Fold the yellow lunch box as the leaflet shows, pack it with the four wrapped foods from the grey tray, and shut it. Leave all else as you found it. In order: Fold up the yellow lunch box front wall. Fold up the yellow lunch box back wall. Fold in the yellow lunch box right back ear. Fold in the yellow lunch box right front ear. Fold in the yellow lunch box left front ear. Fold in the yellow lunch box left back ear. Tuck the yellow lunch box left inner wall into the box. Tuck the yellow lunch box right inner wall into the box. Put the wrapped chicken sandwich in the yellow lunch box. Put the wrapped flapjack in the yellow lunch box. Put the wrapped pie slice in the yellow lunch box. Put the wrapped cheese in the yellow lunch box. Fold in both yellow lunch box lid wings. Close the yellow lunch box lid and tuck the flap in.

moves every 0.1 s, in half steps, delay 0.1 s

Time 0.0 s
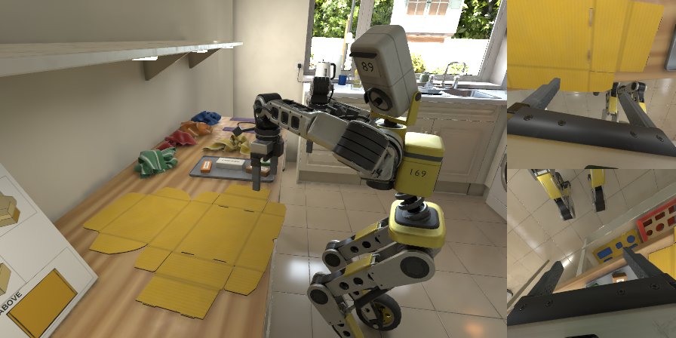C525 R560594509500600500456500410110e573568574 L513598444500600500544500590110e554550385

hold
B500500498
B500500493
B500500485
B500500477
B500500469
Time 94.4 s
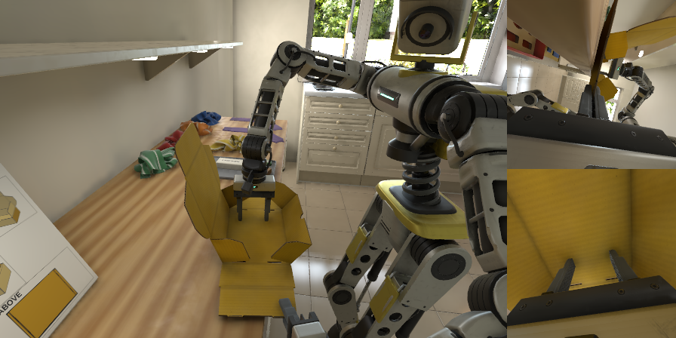C525 R505624434500600500400500499064e527518480 L520621358478515596499401515002e596580320

L496464507462500498500
L498466509462500498500e515426455
L498464511463500500500
L497466513463500500500
L497468516462502498500
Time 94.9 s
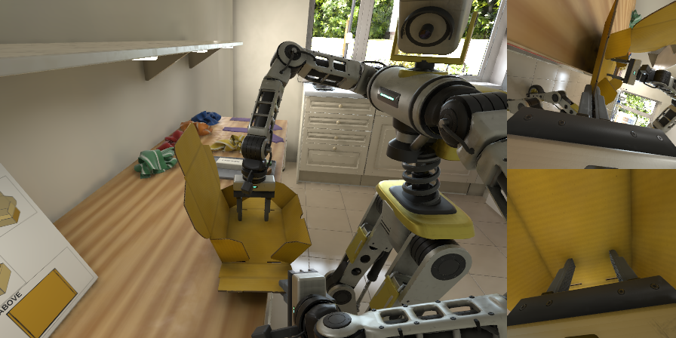C525 R505624434500600500400500499064e527518480 L519611361477552582499415553002e600561309

L497470519463502497500
L497472521463500497500
L499476523466500497500
L498484514479500497500
R503516503
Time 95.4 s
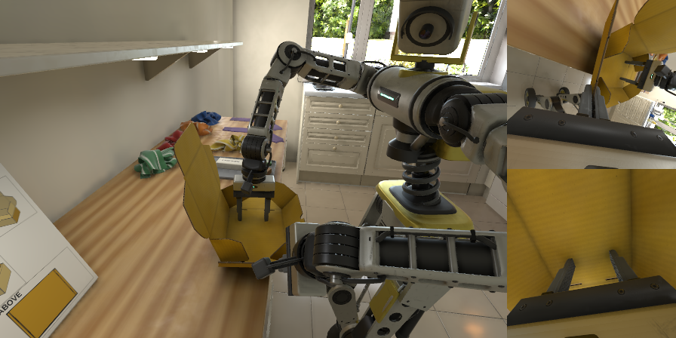C525 R505624434500600500400500499064e527518480 L519604366478574563499435576002e596547305

hold
R503514503
L500500503498500496500
L499492513487500497500
L500486521477502496500
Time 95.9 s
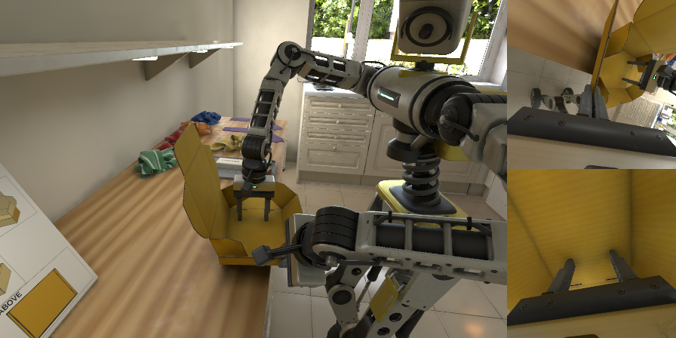C525 R505624434500600500400500499064e527518480 L519603367478578559499439580002e595548305

L499484526471502496500
L499484526470500495500
L496484526470500495500
L496484526470500495500
L496486529470500498500
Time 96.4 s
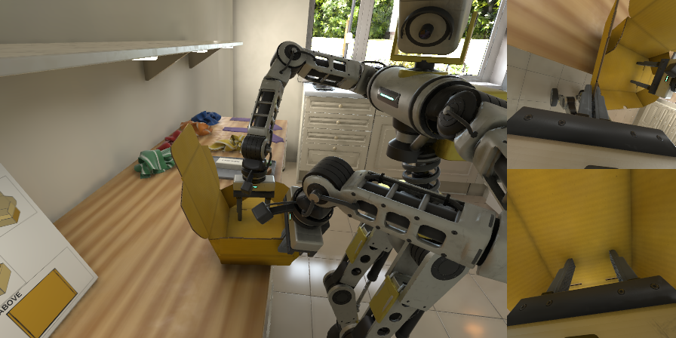C525 R505624434500600500400500499064e527518480 L519599373479590538499461592002e586558309

L496488529470500498500
R503516503 L497490531469498497500
L497492531469498497500
L497494531469498497500e421514548
L498494530471498496500e427498545
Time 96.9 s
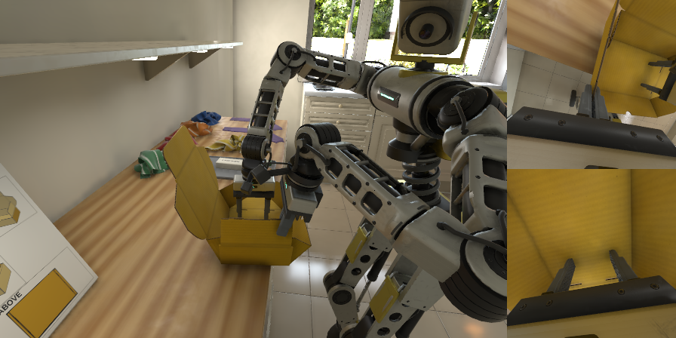C525 R505624434500600500400500499064e527518480 L519596381479597510499489599002e566566320

L497496519483498498500
L498498506494498498500
hold
hold
hold
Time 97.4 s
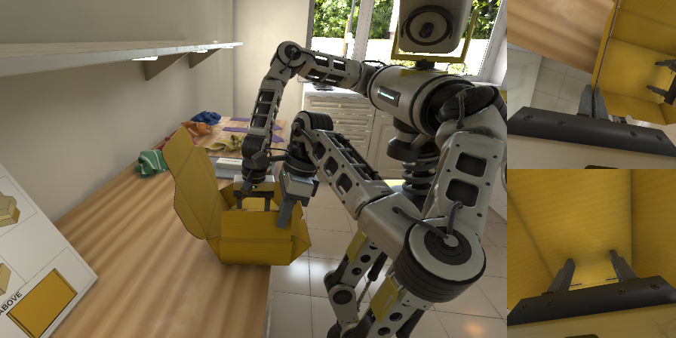C525 R505624434500600500400500499064e527518480 L519595384479598500499500600002e561566324

R506486502500498500506e500494516
R507456501500498503512e501482533
R503438503e502476544 L500502500e498494496
R506440508500498503505e503480545 L504502498
R506446511500498503500 L504504498e499486492
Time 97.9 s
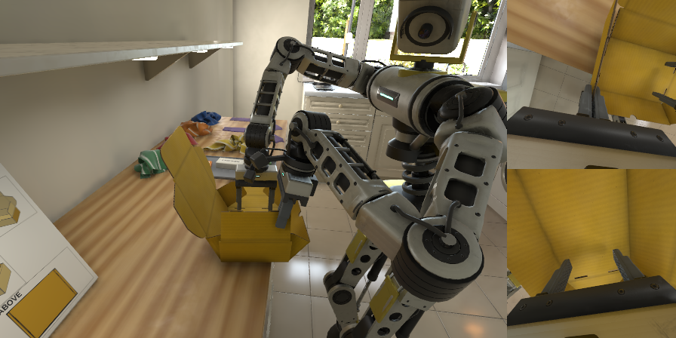C525 R506611435498600500400498498081e527514488 L519595384480598500498500600002e560565324

R505450512500500503506 L503504500
R508456515500500503500 L503502500
R510462516500500503506
R510470519500500503500
R512478523500500503505
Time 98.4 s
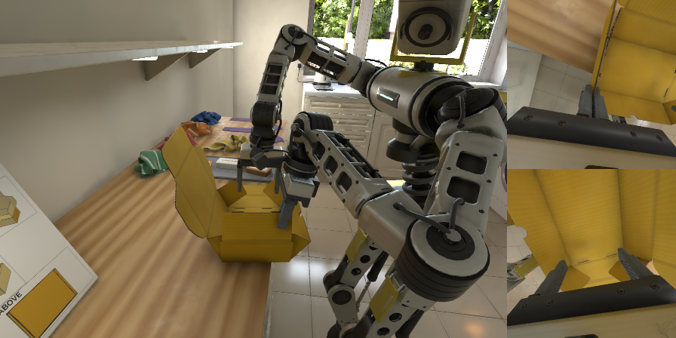C525 R509601439495600500400494498099e531505495 L519595384479598500498500600002e560564323

R515484526502500504500
R516488527502500504506e508488531
R518494529500500503500
R519500533500500503506e506502539
R521506534500500503500e504512544
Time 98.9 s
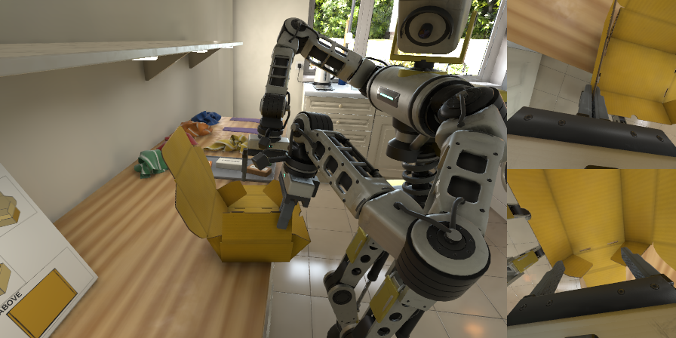C525 R513599447491600500400491498110e533502503 L519595384479598500498500600002e561564323

R519510533e502518544
R511508520499500502500
R505504507
hold
hold
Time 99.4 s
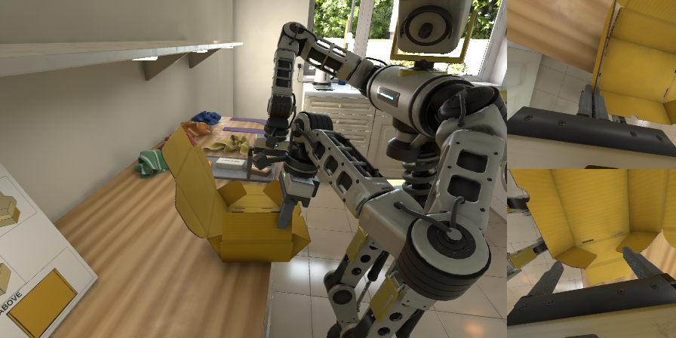C525 R516600451490599500401490498110e534504509 L519595384479598500498500600002e561564323

hold
hold
hold
L502500501
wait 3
R499510510502500504500e499510507
R500518516501498508500
R498518511499498510500e498516511
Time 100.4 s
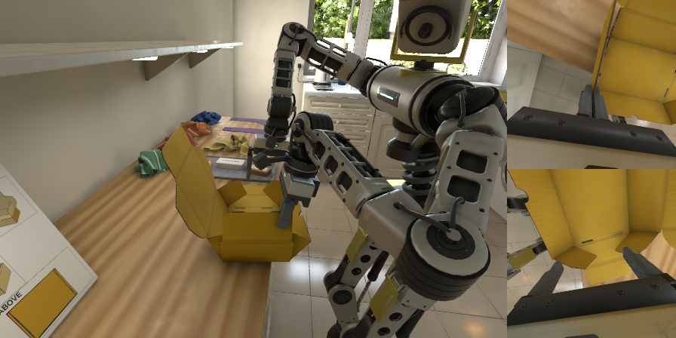C525 R516602452488599500401488498110e534505510 L519595384479598500498500600002e560564323

R495512503499500510500
R487506499501500508500e496512502
R477502499
R472502499
R472502499
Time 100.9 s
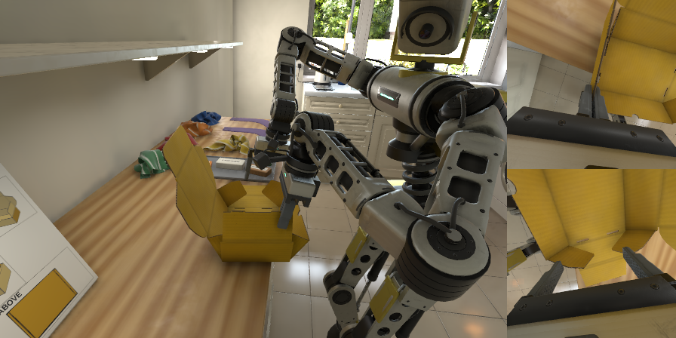C525 R513603453482598500402482497110e533508511 L519595384479598500498500600002e560564323

R482504500
hold
hold
hold
hold
R487504499
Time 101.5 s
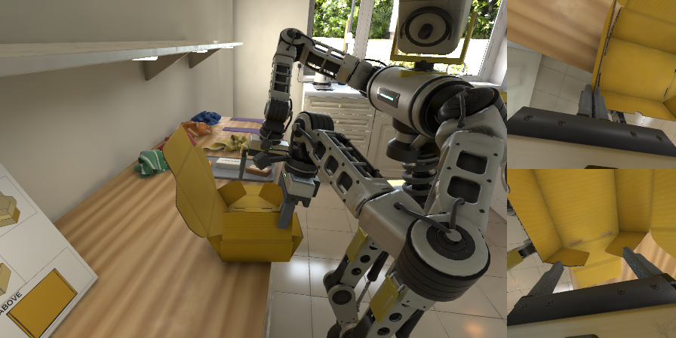C525 R510603453482598500402482497110e533508511 L519595384479598500498500600002e560564323

R477506499
R472508499
R470508501
R472508502
R475508502500500503500
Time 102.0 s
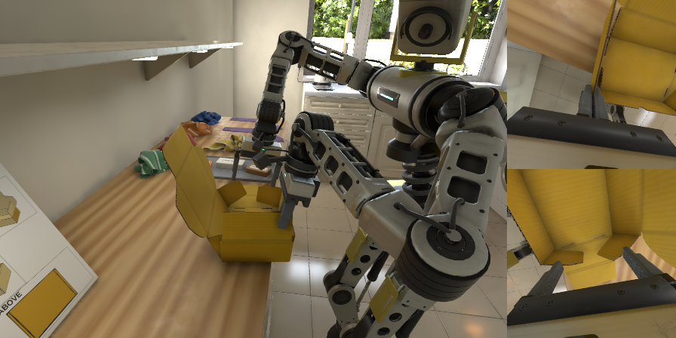C525 R503604453482598500402482497110e532511511 L519595384479598500498500600002e560564323

R475510502
R477510502
hold
R490508502
hold
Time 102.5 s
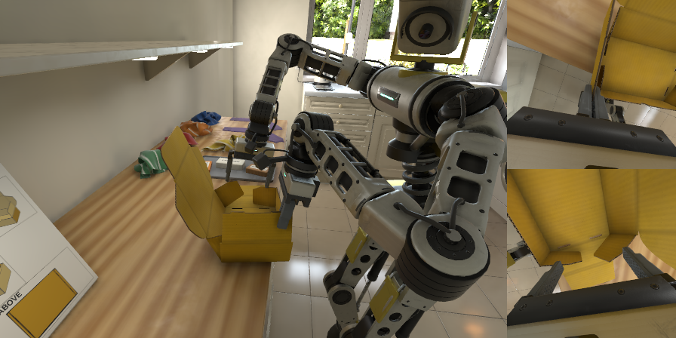C525 R500605453483599500401483497110e531512510 L519595384479598500497500600002e560564323

hold
hold
R492508501499498502500
R492510501500496497500
R492510501500498497500 L500500500
R493510502500500497494
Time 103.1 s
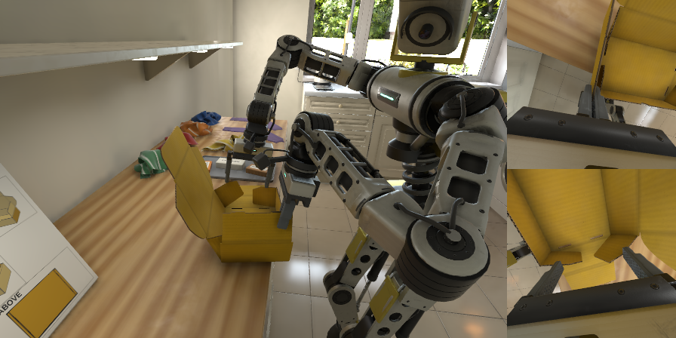C525 R499605453488599499401488496110e531514511 L519595384479598500497500600002e560564323

R496508502
R500508500502500501495
R506508500
R504508498500500500494
R506508500
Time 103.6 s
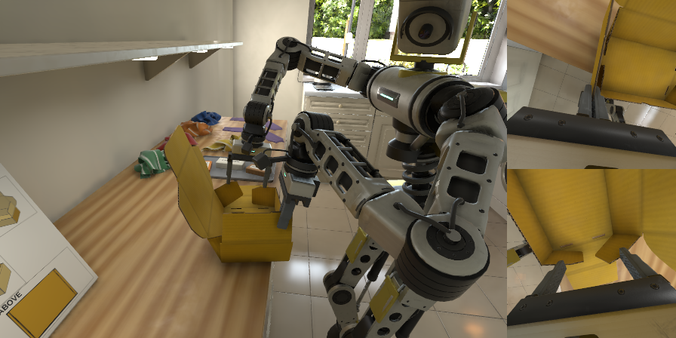C525 R500606453489599500401489496093e530515510 L519595384479598499497500600003e560564323

R503508500498500499495
R506508500500500497500
R506508500500500497495
R506510500501500496500
R506508500500500494496
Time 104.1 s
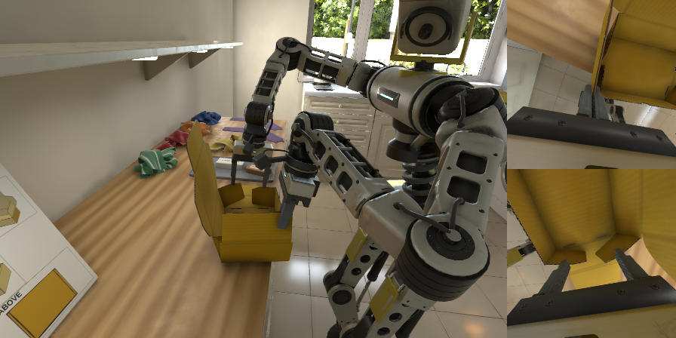C525 R501606453491600499400491496083e530515511 L519595384479598499497500600003e560564323

R506508500500500494500
R504508498501500493495
R506510500499500492500
R506508500499500492497
R506510500501500490500
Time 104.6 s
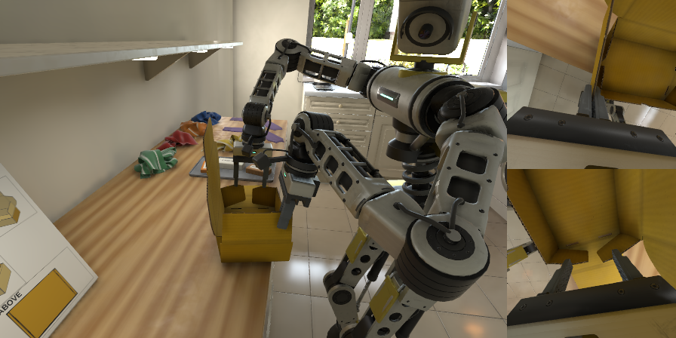C525 R502607453497600500400496496071e530516511 L519595384479598499497500600003e560564323

R504510498501500490500
R501510498499500492500
hold
R498510499
hold
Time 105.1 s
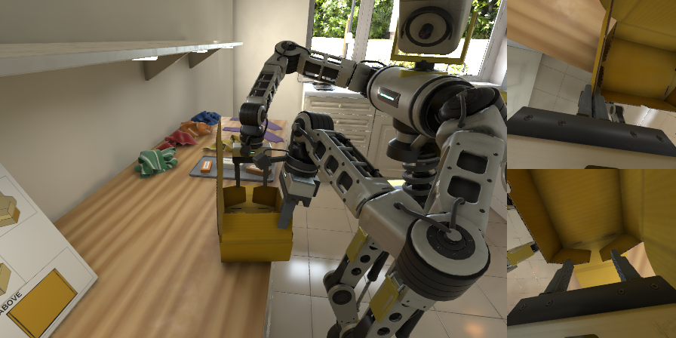C525 R503607453501600500400501496070e530518510 L519595384479598499497500600003e560564323

hold
R500512500498498499500e498498496 L500502500498504499515
R500512500499498502500 L499500502501504498519
R501514498499500502500 L494488510504500498500e490486499
R501514498499500502500 L490478521506496500522e476476503
R503514500 L491474532506498500500e468474509
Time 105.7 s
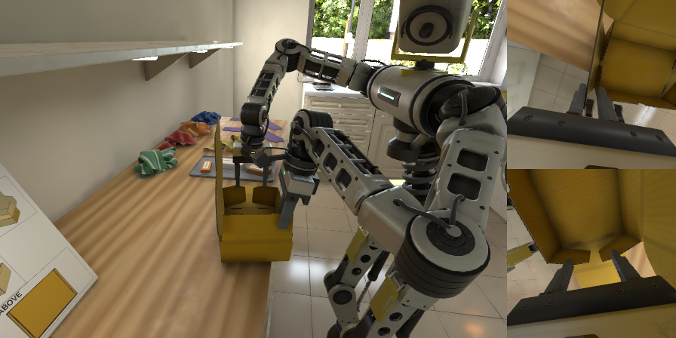C525 R503607453499600500400499496070e530516510 L519593386480598502496498600044e558561323

L491476540506500500500e464478519
L491482547506500500500
L491490550504500501500e464492529
L492502546504500501500e469488523
L493510542506500500500
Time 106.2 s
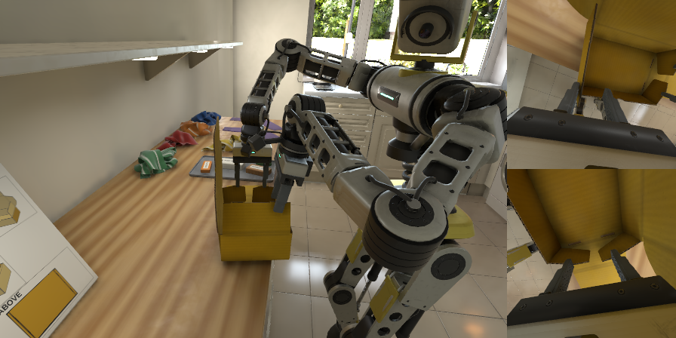C525 R503607453499600500400499496070e530516510 L517590399479598506496493600044e549557330

L495518536506500500500
R504514498 L497522531506500500500
L497526524506500500500
L497530519506500500500
L495532515504500501500
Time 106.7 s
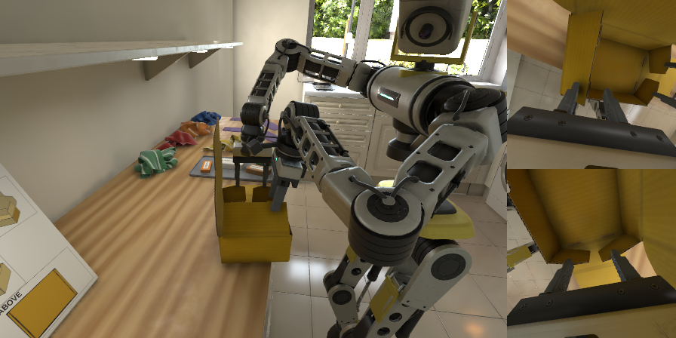C525 R503607453499600499400499496070e530516510 L516595406480597510496489599044e547561334

L496534510504500501500
L495534506
L496532502
L498528509
L497526516
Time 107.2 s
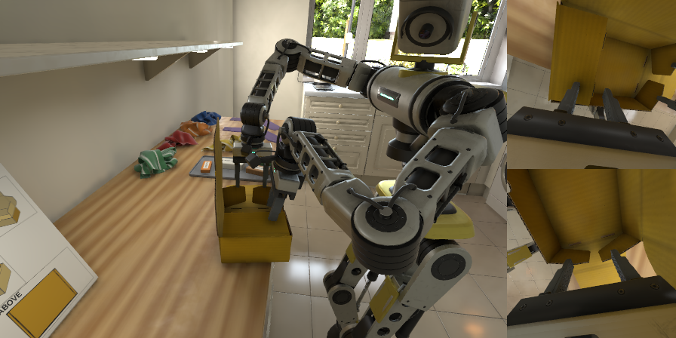C525 R503607453499600499400499496070e530516510 L515603408479597512496487599044e548565335

L498518511
hold
hold
hold
hold
L498504496506500500500
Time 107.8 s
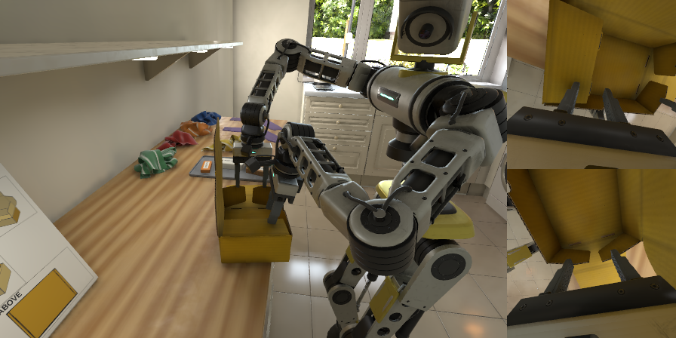C525 R503607453499600499400499496070e530516510 L515605410479597512496487599044e548566336

L499506489508500499486
L499508483
L499508483498500499482
L499506483492500501500
L499504483487500499485
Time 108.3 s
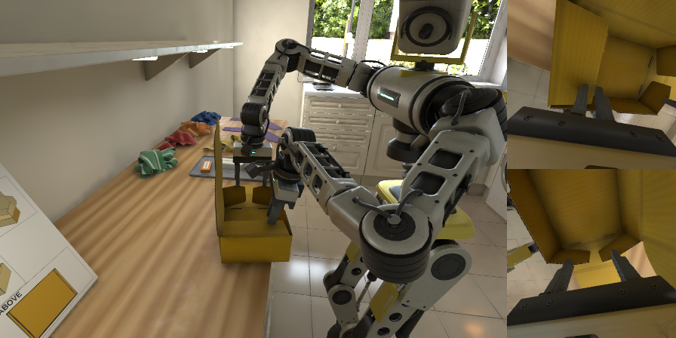C525 R503607453499600499400499496070e530516510 L515606406479597513496486599015e551566332

L497502482480500499500
L498500485474500499500
L498500496472500499500e463488537
L498502509470500498500e455480548
L499500513470500498500e451472553
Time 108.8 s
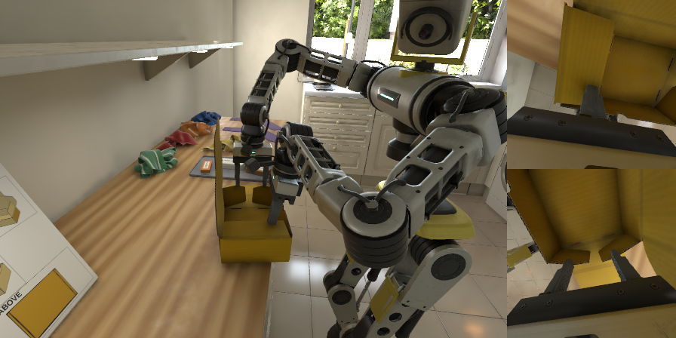C525 R503607453499600500400499496070e530516510 L515606404481598490496510599000e543563340

L501496508472500499514e458468548
L501494498479500500512e471472530
L501494490487500499521
L500496484e497480495
L499498483498500499525
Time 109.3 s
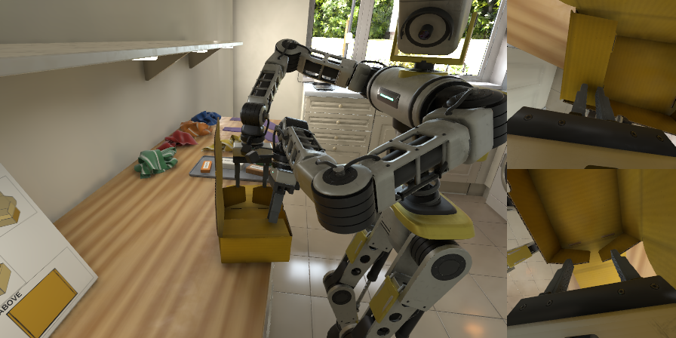C525 R503607453499600500400499496070e530516510 L516604402481594473496527596039e537556346

L499498483e502480483
L499498486500500500515
L499496483e504478483
L498496485502502501515
L498496485e504478483
